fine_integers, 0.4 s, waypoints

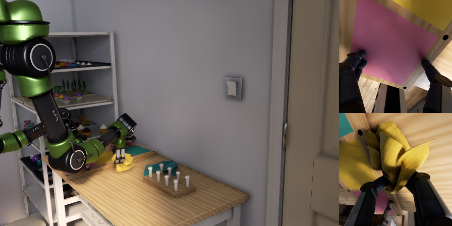R 504 69 823, -2 21 -98, -14 -97 -20, 0, tips 0 -7 146, 12 4 144, -12 4 146. L 349 186 811, 1 0 -100, 37 -93 0, 122, tips 0 68 146, 12 -71 145, -12 -71 145. Base. Camera -204 -1303 1383, 59 78 -21, 80 -60 -3
50352,6878,82340,-29270,2020,447,0,0,-744,14615,1152,384,14410,-1151,447,14637,34866,18608,81132,30841,5834,90,12150,0,6778,14562,1152,-7069,14518,-1151,-7094,14509,0,0,0

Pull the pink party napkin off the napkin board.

51135,6018,81928,-29783,2053,343,0,0,2720,12144,1152,-1866,13261,-1151,-1933,13170,34914,18681,79523,30878,5897,0,11811,0,6814,14592,1152,-6735,14662,-1151,-6678,14735,0,1,0
